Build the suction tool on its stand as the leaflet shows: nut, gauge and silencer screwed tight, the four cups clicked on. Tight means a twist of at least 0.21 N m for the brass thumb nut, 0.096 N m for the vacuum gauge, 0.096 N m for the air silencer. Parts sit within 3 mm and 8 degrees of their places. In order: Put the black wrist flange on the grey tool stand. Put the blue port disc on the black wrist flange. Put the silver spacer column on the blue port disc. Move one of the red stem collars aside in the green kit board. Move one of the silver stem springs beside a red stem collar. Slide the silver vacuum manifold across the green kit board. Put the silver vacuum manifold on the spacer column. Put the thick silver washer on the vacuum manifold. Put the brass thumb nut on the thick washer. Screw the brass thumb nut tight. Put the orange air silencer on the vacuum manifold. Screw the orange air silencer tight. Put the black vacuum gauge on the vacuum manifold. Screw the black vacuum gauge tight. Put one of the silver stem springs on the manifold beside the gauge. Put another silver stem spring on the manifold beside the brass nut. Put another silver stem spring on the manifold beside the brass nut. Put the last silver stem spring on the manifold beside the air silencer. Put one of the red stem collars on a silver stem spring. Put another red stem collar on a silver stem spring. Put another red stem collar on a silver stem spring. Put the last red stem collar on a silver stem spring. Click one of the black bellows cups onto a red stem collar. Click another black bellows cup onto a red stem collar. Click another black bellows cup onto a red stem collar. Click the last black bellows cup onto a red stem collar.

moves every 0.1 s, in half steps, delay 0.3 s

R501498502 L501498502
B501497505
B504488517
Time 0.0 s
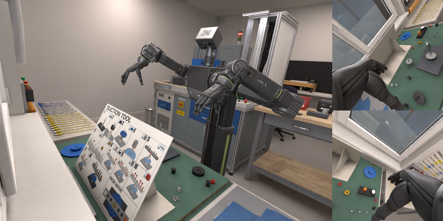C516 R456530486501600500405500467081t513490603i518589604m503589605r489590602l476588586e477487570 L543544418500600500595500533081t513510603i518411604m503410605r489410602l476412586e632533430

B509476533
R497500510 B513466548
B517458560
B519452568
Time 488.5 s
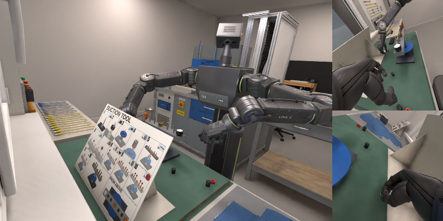C516 R467603433500600500533500406008t512529604i520550605m506549606r492535553l483534547e473532521 L548572404505596526598501478017t514481590i514440592m505463562r492466555l482467550e641528395

Rt501503499
hold
R510480509501502498500
R528448518499506496500
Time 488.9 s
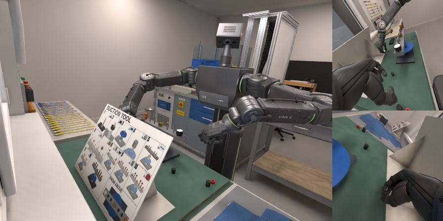C516 R467602433500600500533500406008t512528605i520550605m505548605r492535553l483534547e473531522 L548572404505596526598501478017t514481590i514440592m505463562r492466555l482467550e641528395

R546418529500508494500e482428543
R561398535498510491500e481414547
R566392539498512491500e487410546
R570390540500512492500e494410546
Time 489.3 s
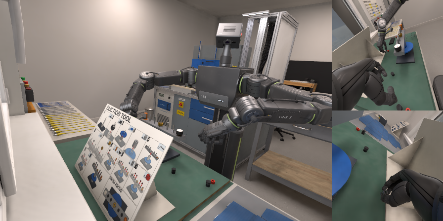C516 R468600433501600500532500405007t512529604i520550605m505548605r492535553l483534547e472529523 L547572404505596526598501478017t514481590i514440592m505463562r492466555l482467550e641528395

R574392541502512494500e500408544
R580396541503510497500e507408533
R589404539504510501500
R596414537505508504500
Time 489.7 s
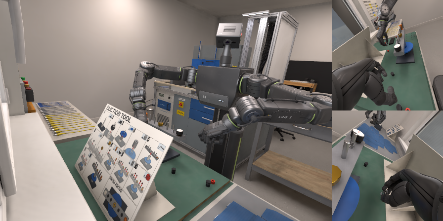C516 R480581440505600498525497403007t512529604i520550605m505548605r492535553l483534547e469514531 L548572404505596526598501478017t514481590i514440592m505463562r492466555l482467550e641528395

R599430533505508505500
R597450533502508507500
R579474528500506506500
R553498519
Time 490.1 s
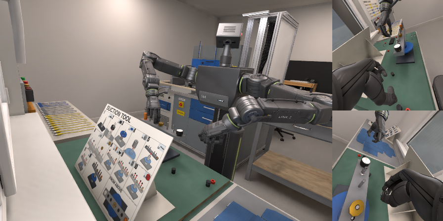C516 R494566446504600500519499402007t512529604i520550605m505548605r492535553l483534547e471498537 L548572404505596526598501478017t514481590i514440592m505463562r492466555l482467550e641528395

R528510512e505492489
R511510505
hold
hold
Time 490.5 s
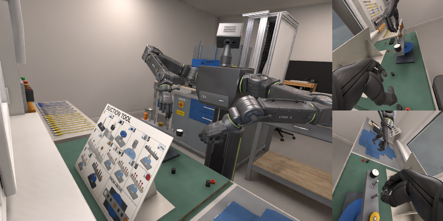C516 R505561449500600500516500401007t512529604i520550605m505548605r492535553l483534547e474489537 L548572404505596526598501478017t514481590i514440592m505463562r492466555l482467550e641528395

hold
R501502502
R499506502
R499510502
R501510502
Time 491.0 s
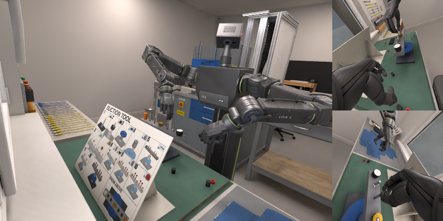C516 R506563449501600500516500401007t512529604i520550605m505548605r492535553l483534547e474489536 L548572404505596526598501478017t514481590i514440592m505463562r492466555l482467550e641528395

R501508502
R501508502
R501508502
R502508501
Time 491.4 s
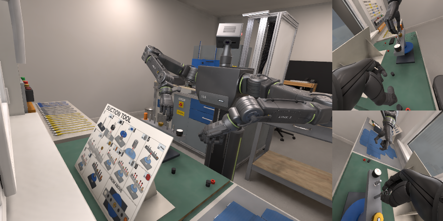C516 R506564449501600500516500401007t512529604i520550605m505548605r492535553l483534547e474490535 L548572404505596526598501478017t514481590i514440592m505463562r492466555l482467550e641528395

R502506501
R501506502
R501504502i500498500
hold
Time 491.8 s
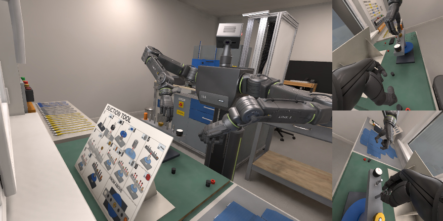C516 R506565449501600500516500401007t512529604i520550605m505548605r492535553l483534547e474491535 L548572404505596526598501478017t514481590i514440592m505463562r492466555l482467550e641528395

hold
hold
R501506502
R501512502
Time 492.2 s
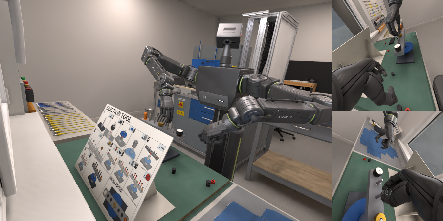C516 R506566449501600500516500401007t513529604i520549606m505548605r492535553l483534547e474491534 L548572404505596526598501478017t514481590i514440592m505463562r492466555l482467550e641528395

R501518504
R499520504
R499520504
R499520502
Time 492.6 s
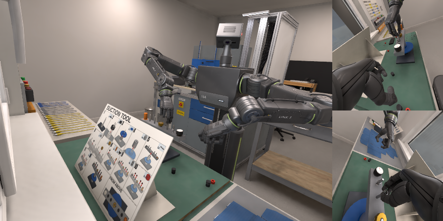C516 R506567449501600500516500401006t513530604i520549606m505548605r492535553l483534547e473492534 L548572404505596526598501478017t514481590i514440592m505463562r492466555l482467550e641528395

R501520502499500502500
R501520502
R501518502
R501514502
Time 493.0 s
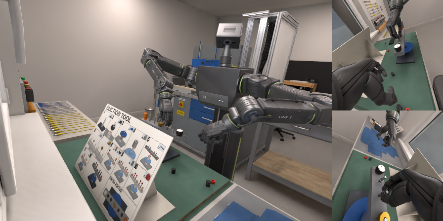C516 R506571449501600500516500401007t513529604i520549606m505548605r492535553l483534547e473494533 L548572404505596526598501478017t514481590i514440592m505463562r492466555l482467550e641528395

hold
hold
hold
hold
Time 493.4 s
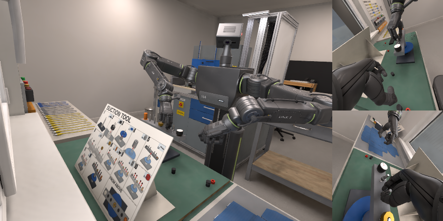C516 R506574449500600500516500401007t513529604i520549606m505548605r492535553l483534547e472497532 L548572404505596526598501478017t514481590i514440592m505463562r492466555l482467550e641528395

Rt500501500i500499500m500499500
Rt500499500i500501500m500501500
Rt500499500i500502500m500502500
Rt500498500i500503500m500502500
